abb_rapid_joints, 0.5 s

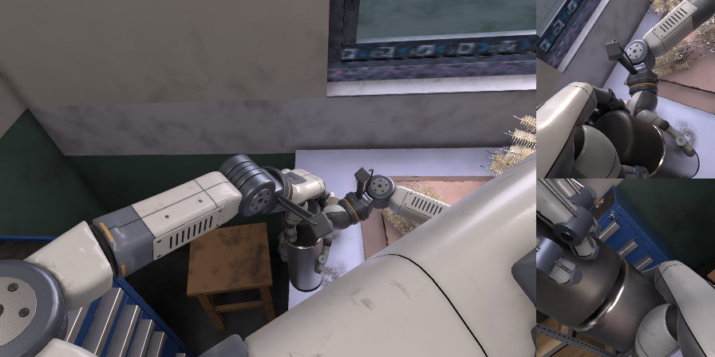R joints -5 43 -7 104 115 -62 7, 340 -100 206, -38 90 -21, 92 36 -13, 54, tips -2 5 123, 22 72 124, 4 75 125, -12 83 122, -26 92 108. L joints 117 14 -107 108 104 -36 13, 340 -124 313, 1 -1 -100, -19 98 -1, 64, tips 14 -8 124, 21 -85 125, 3 -88 126, -12 -84 122, -27 -87 110. Torso joints 609. Camera 80 116 830, 56 -37 -74, -64 -76 -10
T_ROB_R: MoveAbsJ [-5.1,43.3,-7.0,103.8,115.4,-61.7,6.7], vmax, fine, tool0;
T_ROB_R: g_MoveTo 53.6;
T_ROB_R: Set_thumb [-2.2,5.3,122.9];
T_ROB_R: Set_index [21.8,72.3,124.0];
T_ROB_R: Set_middle [3.8,75.4,125.4];
T_ROB_R: Set_ring [-12.4,83.5,121.5];
T_ROB_R: Set_little [-26.4,92.4,107.6];
T_ROB_L: MoveAbsJ [116.7,14.2,-107.1,108.3,103.8,-36.3,13.0], vmax, fine, tool0;
T_ROB_L: g_MoveTo 63.8;
T_ROB_L: Set_thumb [13.5,-7.8,124.3];
T_ROB_L: Set_index [21.2,-85.0,125.3];
T_ROB_L: Set_middle [2.9,-88.2,125.5];
T_ROB_L: Set_ring [-12.3,-84.4,121.7];
T_ROB_L: Set_little [-27.5,-87.1,109.9];
Set_torso [608.9];

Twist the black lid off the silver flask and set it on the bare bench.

T_ROB_R: MoveAbsJ [-15.6,42.9,-2.2,112.7,110.8,-47.9,12.1], vmax, fine, tool0;
T_ROB_R: g_MoveTo 38.9;
T_ROB_R: Set_thumb [4.3,46.2,120.0];
T_ROB_R: Set_index [20.5,51.0,118.8];
T_ROB_R: Set_middle [4.0,62.6,120.5];
T_ROB_R: Set_ring [-12.5,78.1,120.8];
T_ROB_R: Set_little [-26.2,81.0,110.4];
T_ROB_L: MoveAbsJ [131.0,3.8,-112.5,116.1,79.4,-44.0,81.8], vmax, fine, tool0;
T_ROB_L: g_MoveTo 48.8;
T_ROB_L: Set_thumb [18.4,-56.2,110.2];
T_ROB_L: Set_index [20.2,-57.3,121.2];
T_ROB_L: Set_middle [5.3,-71.6,122.5];
T_ROB_L: Set_ring [-11.6,-76.0,120.8];
T_ROB_L: Set_little [-27.5,-87.6,110.0];
